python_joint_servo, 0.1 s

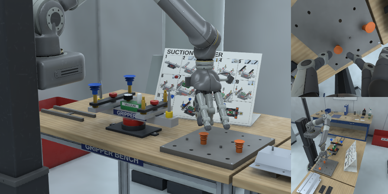R joints -2 60 -53 108 47 55 34, 443 -342 97, -6 -5 -100, -67 -74 7, 44, tips 0 -35 176, 30 124 158, 0 33 178, -30 124 158. Torso joints 940. Base. Camera -924 -1084 555, 79 57 -24, 58 -81 -1
arm.servo_j([-0.027, 1.052, -0.923, 1.887, 0.818, 0.951, 0.586])
arm.gripper.move(0.044)
arm.move_thumb(0.000, -0.035, 0.176)
arm.move_index(0.030, 0.124, 0.158)
arm.move_middle(0.000, 0.033, 0.178)
arm.move_ring(-0.030, 0.124, 0.158)
torso.move(0.940)
base.move(0.000, 0.000, 0.000)

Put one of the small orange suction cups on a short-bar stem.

arm.servo_j([-0.023, 1.061, -0.909, 1.888, 0.843, 0.932, 0.582])
arm.gripper.move(0.045)
arm.move_thumb(0.000, -0.034, 0.176)
arm.move_index(0.030, 0.125, 0.157)
arm.move_ring(-0.030, 0.126, 0.156)
